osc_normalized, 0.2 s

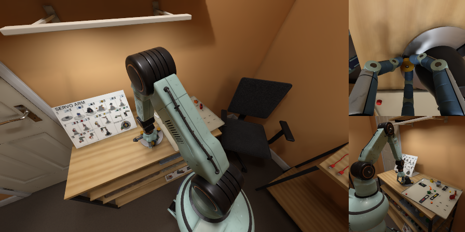R 400 -41 832, 0 0 -100, 66 -75 0, 18, tips 0 -16 146, 17 4 146, -12 12 146. Base. Head -48 48. Camera 23 152 1553, 45 -50 -74, -74 -67 0

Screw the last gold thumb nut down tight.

[0.000, 0.000, 0.000, 0.000, 0.000, -0.006, 0.68, 0.000, 0.000, 0.000, -0.009, 0.015, -0.001, -0.007, -0.014, -0.001, 0.000, 0.000, 0.000, 0.000, 0.000]
